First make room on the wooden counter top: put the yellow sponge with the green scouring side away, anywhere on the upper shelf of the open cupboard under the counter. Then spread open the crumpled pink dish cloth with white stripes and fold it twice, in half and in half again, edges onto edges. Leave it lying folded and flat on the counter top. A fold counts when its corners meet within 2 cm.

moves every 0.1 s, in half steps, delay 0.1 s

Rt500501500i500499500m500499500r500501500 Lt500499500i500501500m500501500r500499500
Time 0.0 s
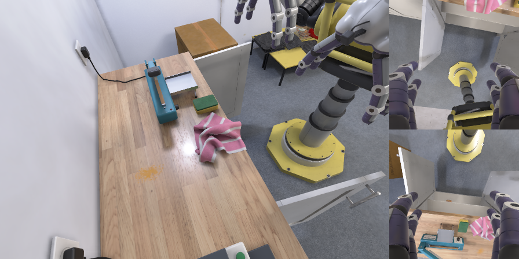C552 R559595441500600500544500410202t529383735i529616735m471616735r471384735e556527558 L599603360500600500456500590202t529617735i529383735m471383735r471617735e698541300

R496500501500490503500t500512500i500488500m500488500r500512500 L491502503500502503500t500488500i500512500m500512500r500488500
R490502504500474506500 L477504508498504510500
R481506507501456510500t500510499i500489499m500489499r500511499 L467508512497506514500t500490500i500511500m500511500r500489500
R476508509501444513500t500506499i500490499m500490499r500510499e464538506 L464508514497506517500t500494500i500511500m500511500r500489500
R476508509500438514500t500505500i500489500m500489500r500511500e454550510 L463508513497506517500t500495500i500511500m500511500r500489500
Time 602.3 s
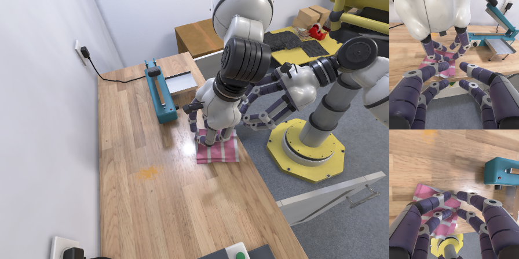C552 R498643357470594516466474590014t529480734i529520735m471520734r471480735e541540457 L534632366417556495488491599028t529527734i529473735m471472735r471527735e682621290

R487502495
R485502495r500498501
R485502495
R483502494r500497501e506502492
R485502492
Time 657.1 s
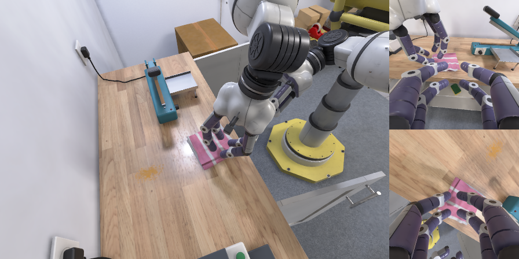C552 R512635337472596497417478551014t529480735i529520734m471520734r471479735e544537454 L540631374413539469466499594034t529530734i529470735m471471735r471529735e662569300

R452488545482474490500e437498608 L540494487499518501500
R459494547482472490500 Lt500499500
R473496547485470490500 Lt500499500
R487502551486470488500 L499502501m500501500
R498504551489470488500 L500500500500500500500t500499500i500501499
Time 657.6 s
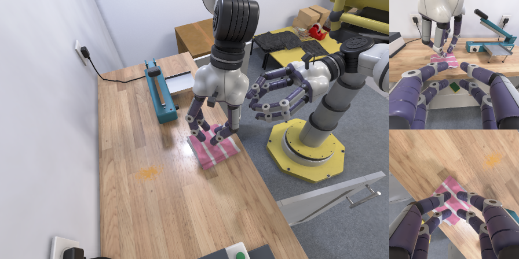C552 R503633348482596477405490531014t529480735i529520735m471520734r471480735e529537481 L547630372410537479477500597032t529529734i529471735m471471735r471528735e674568288

R508504550489468488500 Li500501500
R510506546490470490500 Li500501500
R507508543492476491500
R505506528496484493500
R504502513
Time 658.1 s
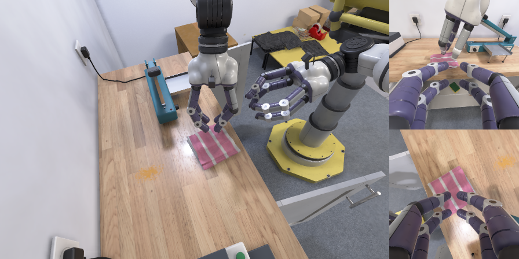C552 R506634359496594465400498506014t529480735i529520735m471520734r471480735e520545504 L547630372410537479477500597030t529528734i529472735m471472735r471528735e675568288

R501502501502498496500
hold
hold
hold
hold
L501500501
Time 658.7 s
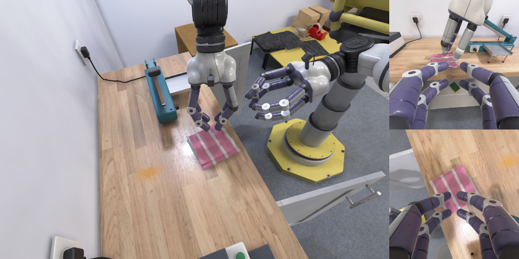C552 R506634360499594466400500504014t529480735i529520735m471520734r471480735e519547506 L547630372410537479477500597030t529528734i529472735m471472735r471528735e674568288

hold
hold
hold
R504512504500496500500t500498500i500502500m500502500r500499500
R508522509500492500500
R508528512500490500500
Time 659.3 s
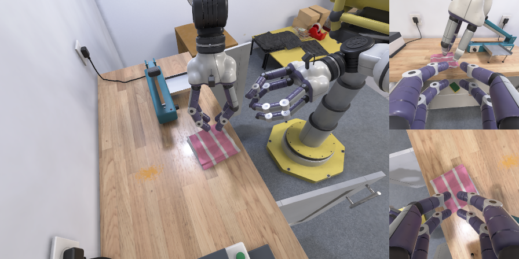C552 R507635361499594466400500502016t529479735i529521735m471521734r471479735e519547506 L547630372410537479477500597030t529528734i529472735m471472735r471528735e674568288

R507524510500492500500e497508511
R507522507e497508506
R506518503500498500500e499504501
R503518500
R503518500
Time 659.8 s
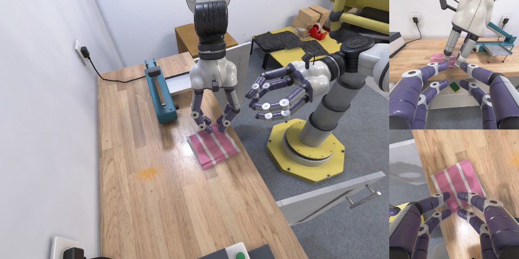C552 R508641363501594466400500497018t529478735i529521735m471522735r471479735e518549508 L547630372410537479477500597030t529528734i529472735m471472735r471528735e674568288

R501518501
R501514501
R501508501
Rr500499500
Rr500498500
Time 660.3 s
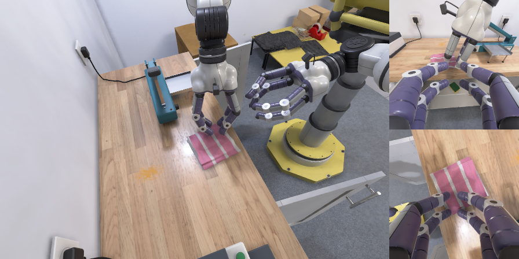C552 R509644363501594466400500498018t529478735i529522735m471522734r471479734e517551508 L547630372410537479477500597030t529528734i529472735m471472735r471528735e674568288

hold
R500504500499500501500
R503502500500502511500r500498501
R507500502499500520500
R510502499498490516500r500498501
R506502497498480504500
R497504497500484492500
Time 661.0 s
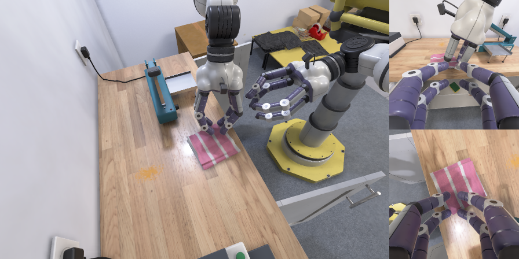C552 R510644363492593465401490495018t529478735i529522735m471521734r471479734e518548509 L547629372410537479477500597030t529528734i529472735m471472735r471528735e674568288

R494506497502490482500
R493508498502494479500
R493508498502498482500r500498501
R496506498500500489500
Rm500501501
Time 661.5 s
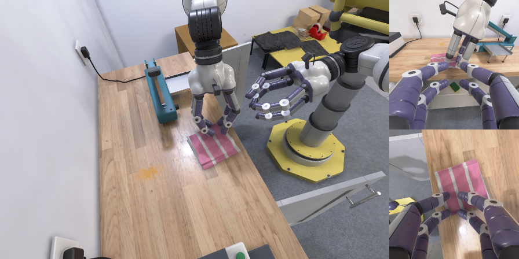C552 R509644362508594466401503486018t529478735i529522735m471521734r471478735e517554507 L547630373410537479477500597030t529528734i529472735m471472735r471528735e674568289

Rr500501500
R503508500
Rt500505500i500495500m500497501r500506500
R503506500500502500500
R504508502500506500500m500496501
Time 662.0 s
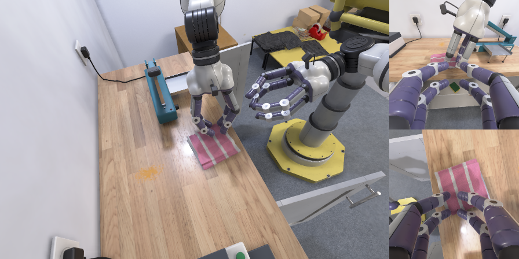C552 R509644362509594467401504486016t529479735i529521735m471521734r471479735e517555507 L547630372410537479477500597030t529528734i529472735m471472735r471528735e674568288

R507508502499508499500t500503499i500497499m500497499r500504498
R506508503499510499500t500500499i500499500m500498500r500501500e501490507
R506508503499508499500m500498500e501490504
R504506502499506499500t500499500i500501500e500496503
Rm500499501e499504501
